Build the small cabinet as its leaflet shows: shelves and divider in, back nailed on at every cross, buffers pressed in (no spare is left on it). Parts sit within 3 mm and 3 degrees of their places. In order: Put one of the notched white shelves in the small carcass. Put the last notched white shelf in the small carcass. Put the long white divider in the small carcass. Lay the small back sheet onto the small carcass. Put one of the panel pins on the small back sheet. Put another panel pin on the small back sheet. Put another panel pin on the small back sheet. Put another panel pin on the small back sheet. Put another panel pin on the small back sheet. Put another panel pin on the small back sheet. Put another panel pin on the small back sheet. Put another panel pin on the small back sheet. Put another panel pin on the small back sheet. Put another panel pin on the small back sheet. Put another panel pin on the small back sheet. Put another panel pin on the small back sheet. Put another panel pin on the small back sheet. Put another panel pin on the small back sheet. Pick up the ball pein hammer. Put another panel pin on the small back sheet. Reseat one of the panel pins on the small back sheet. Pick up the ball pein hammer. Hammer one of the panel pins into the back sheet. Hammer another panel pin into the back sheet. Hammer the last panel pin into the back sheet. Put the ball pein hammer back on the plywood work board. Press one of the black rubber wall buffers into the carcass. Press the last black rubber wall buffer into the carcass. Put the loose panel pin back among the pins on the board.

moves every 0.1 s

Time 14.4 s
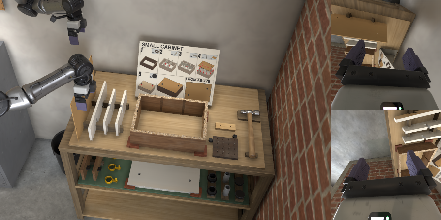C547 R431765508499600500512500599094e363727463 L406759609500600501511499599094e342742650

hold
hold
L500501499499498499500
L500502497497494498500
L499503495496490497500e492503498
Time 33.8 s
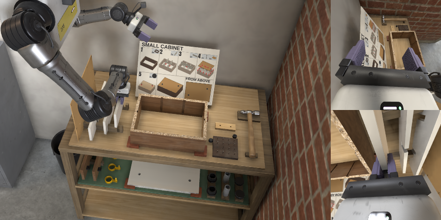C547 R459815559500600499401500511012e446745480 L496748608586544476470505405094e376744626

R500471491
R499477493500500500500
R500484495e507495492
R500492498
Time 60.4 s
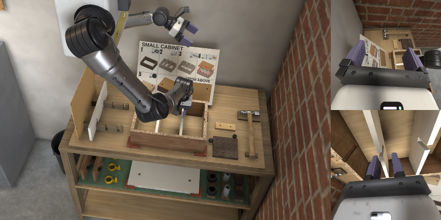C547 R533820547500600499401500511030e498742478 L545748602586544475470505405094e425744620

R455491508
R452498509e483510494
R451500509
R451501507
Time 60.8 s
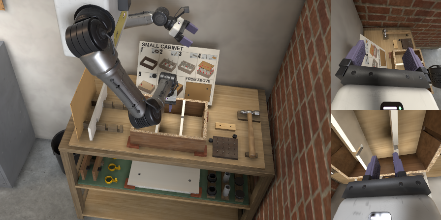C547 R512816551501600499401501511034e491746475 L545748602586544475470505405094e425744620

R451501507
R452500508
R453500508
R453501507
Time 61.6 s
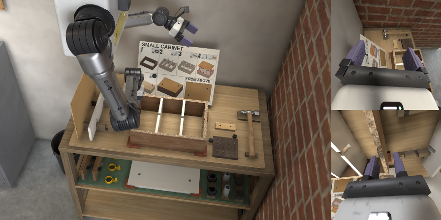C547 R473816557501600499401501511037e472753477 L545748602586544476470506405094e425744620

R451500508500500501496
R451501508
R452501507
R452501507500500500507e476503510
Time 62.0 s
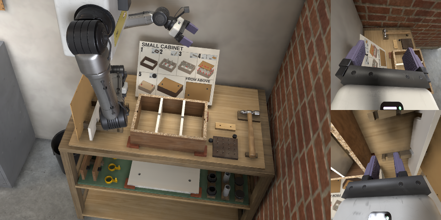C547 R453817561500600499401500511037e461755480 L545748602586544476470505405094e425744620

R453503508
R456507509
R464508506
R474506504
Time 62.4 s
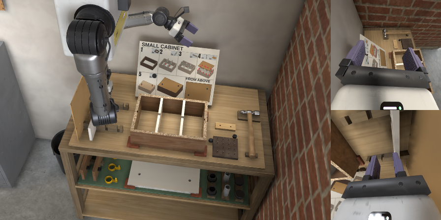C547 R436819564500600499401500511034e451756485 L544748602586544476470505405094e425744620

R487503502
hold
hold
hold
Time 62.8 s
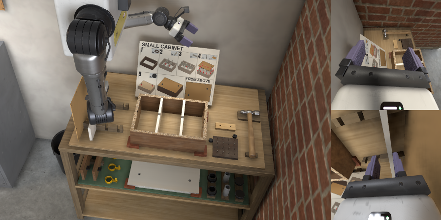C547 R432820565500600499401500511034e449756486 L545748602586544476470506405094e425744620

hold
R498504500500500500503
R496508500
R493513500
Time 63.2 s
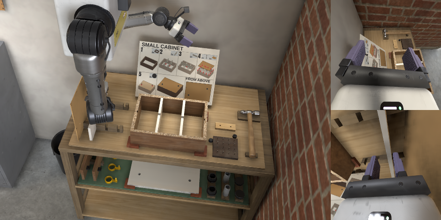C547 R431822565500600499401500511037e448756487 L545748602586544476470505405094e425744620

R493515500500500500495
R495517500
R498518500500500500492
R500519500
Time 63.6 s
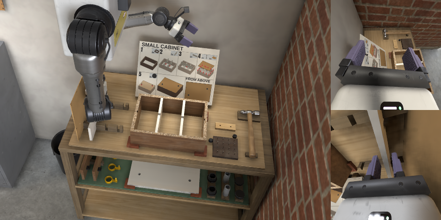C547 R430829565500600499401500511029e446756489 L545748602586544476470506405094e425744620

R501518500
R501515500
R500510500
R500505500
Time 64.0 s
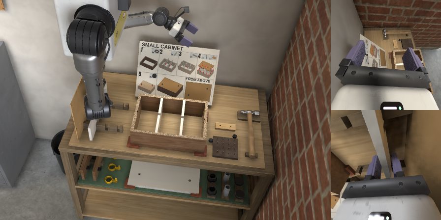C547 R430835565500600499401500511029e445755491 L545748602586544476470506405094e425744620

hold
hold
hold
R500500500500500500490
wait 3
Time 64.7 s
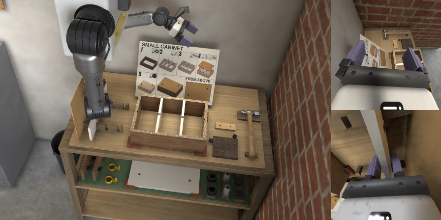C547 R430835565500600499401500511027e445755491 L545748602586544476470505405094e425744620

hold
hold
R500500500500500500491
hold
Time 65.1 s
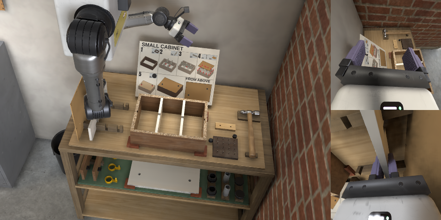C547 R430835565500600499401500511012e445755491 L544748602586544476470505405094e425744620

hold
hold
R501500500500500500494
R501500500500500500494
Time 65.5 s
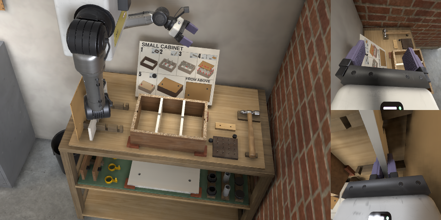C547 R430835565500600499401500511012e445755491 L544748602586544476470505405094e425744620

R501500500500500500494
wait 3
R501490500e505501496
R501478500
R503465500
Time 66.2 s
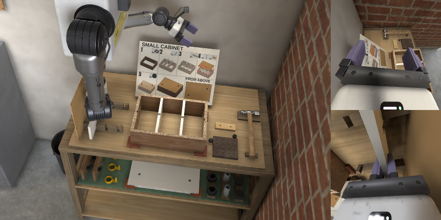C547 R430831565499600499401500511012e447755490 L544748602586544476470505405094e425744620

R506457500
R512454499
R516456498e515501490
R524463495
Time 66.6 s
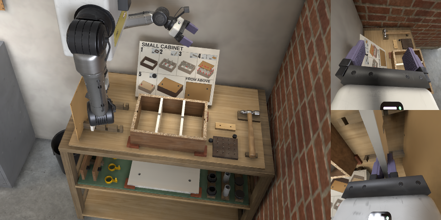C547 R434813564500600499401500511012e450756484 L544748602586544475470505405094e425744620

R533471492
R539477489
R541480488
R538484490500504499500
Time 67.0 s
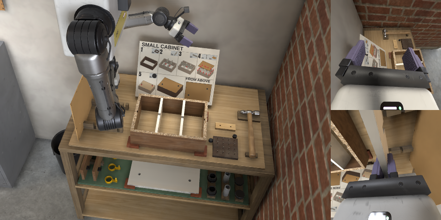C547 R449803560500600499401500511012e460756478 L545748602586544475470505405094e425744620

R534489492500509500500
R528494495500513500500
R526498496500516500500
R525499496500518499500
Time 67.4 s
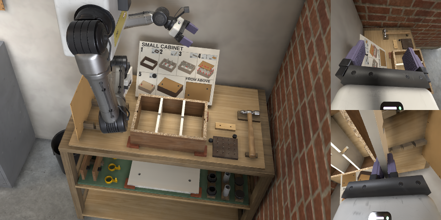C547 R461800557500600499404500527012e463756475 L545748602586544476470505405094e425744620

R524499496500518500500e503500497
R524499497500518500500
R525500497500518500500
R525500496500517500500
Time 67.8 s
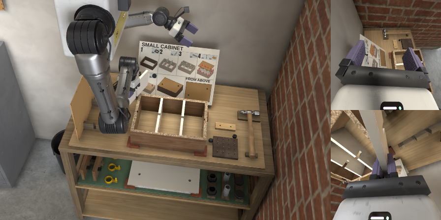C547 R471800556500600499414500551012e463756474 L545748602586544476470506405094e425744620

R525500496500517500500
R525499496500518499500
R525499496500518499500
R525499496500517500500
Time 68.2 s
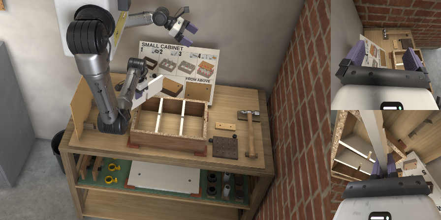C547 R482800554500600499430500571012e463756474 L544748602586544476470505405094e425744620

R526499497500517500500
R526499497500518500500
R525499497500518500500
R524499497500518500500
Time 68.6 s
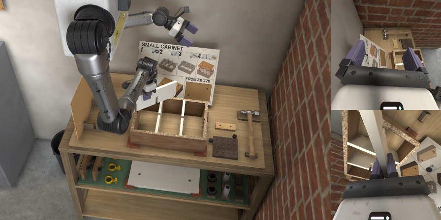C547 R492800552499600499450500587012e463756475 L544748602586544476470505405094e425744620

R525499497500517499500
R525499496500517499500
R525499495500518500500e506498505
R525499496500518500500
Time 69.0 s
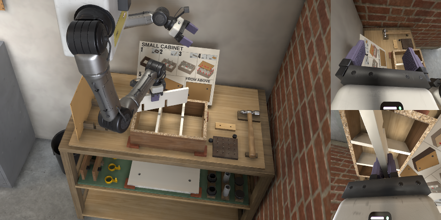C547 R501800551499600500470500595012e464755478 L544748602586544476470505405094e425744620

R526499496500518500500
R525499497500517499500
R525500497500517499500
R526502497500516500500
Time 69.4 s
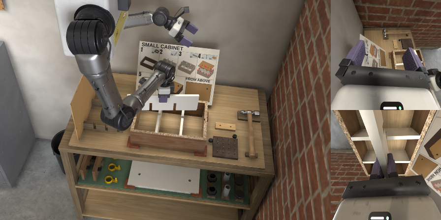C547 R511800549500600500495500600012e466755481 L544748602586544476470505405094e425744620

R526506497500513500500
R522510497500507500500
R516512498
R509508499
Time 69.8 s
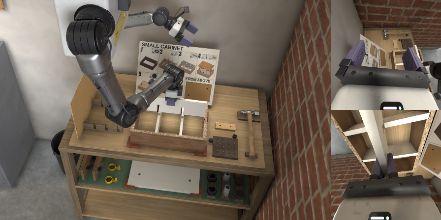C547 R522804547499600500510500599012e470753484 L544748602586544476470506405094e425744620

R504502500
hold
hold
R500501500500501500500
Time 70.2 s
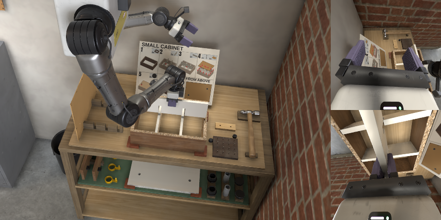C547 R523805547499600500510500599012e471753484 L544748602586544476470505405094e425744620

R500503500
R499505500
R499505499
R499505500
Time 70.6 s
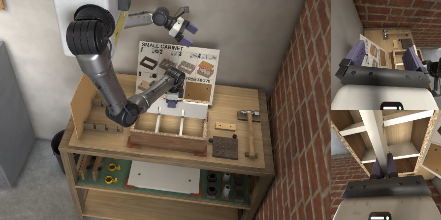C547 R523807547499600500511500599012e470753484 L544748602586544476470505405094e425744620

R500503500
hold
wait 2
R500501500
R501502500
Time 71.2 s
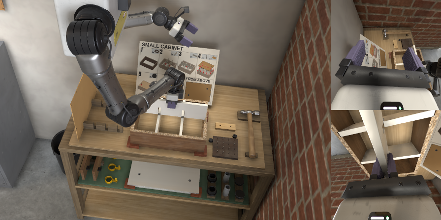C547 R523808547499600500511500599012e470753484 L544748602586544476470505405094e425744620

R500503500
R500504500
R500505500
R501505500
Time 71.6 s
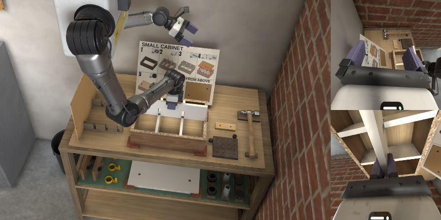C547 R522810547499600500511500599012e470753485 L544748602586544476470505405094e425744620

R501505500
R500505500
R500505500
R500505500
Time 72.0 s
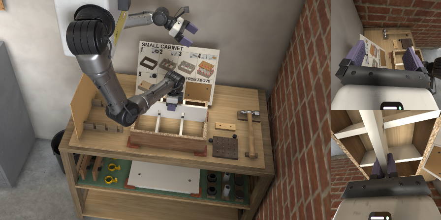C547 R523812547499600500511500599012e471753485 L544748602586544476470505405094e425744620

R500505500
R500505499
R500505500
R501505500
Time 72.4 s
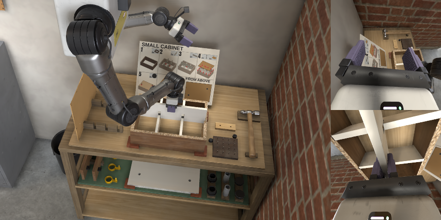C547 R523815547499600500511500599012e471753485 L544748602586544476470505405094e425744620

R500505500500501500500
R500505500
R500506500
R500506500
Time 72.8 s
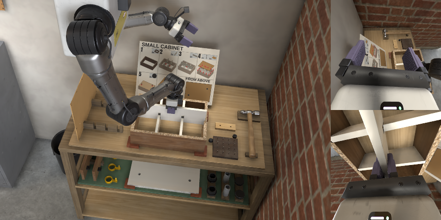C547 R523817547499600500511500599012e471753486 L544748602586544476470505405094e425744620

R500505500
R500505500
R500505500
R500505500
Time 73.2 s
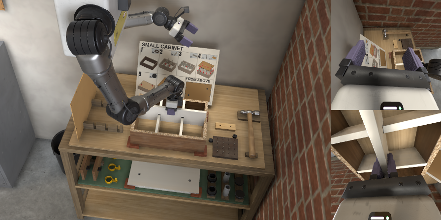C547 R523820547499600500511500599012e471753487 L544748602586544476470505405094e425744620

R501505500
R501505500
R501505500
R500506500
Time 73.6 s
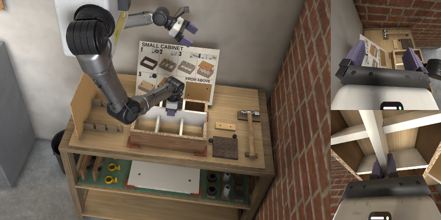C547 R523821547498600500511500599012e471753488 L544748602586544476470505405094e425744620

R500499500500501500500
R500499500500501499500
hold
hold
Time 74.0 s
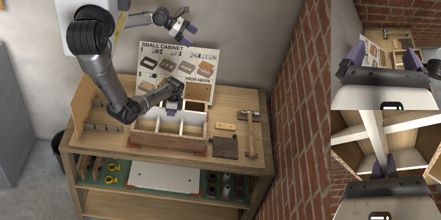C547 R523822547499600500511500599012e471753487 L544748602586544476470505405094e425744620

hold
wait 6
R499500501500500499500
R499502501
R500503500
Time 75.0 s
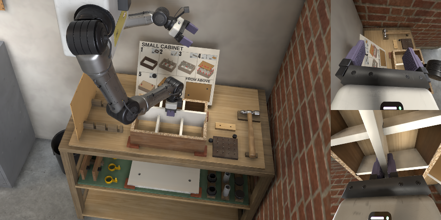C547 R522822547500600500511500599012e471753487 L544748602586544476470505405094e425744620

R500504500
R500504500
R500504500
R500504501
